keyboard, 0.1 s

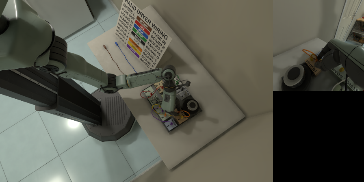R 160 1085 181, 46 85 -26, -48 -1 -88, 0, tips 18 44 148, 22 68 151, 8 54 76, -14 52 67. Base. Camera 2045, -8 96 28, 100 8 0

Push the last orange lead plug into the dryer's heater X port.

> f2
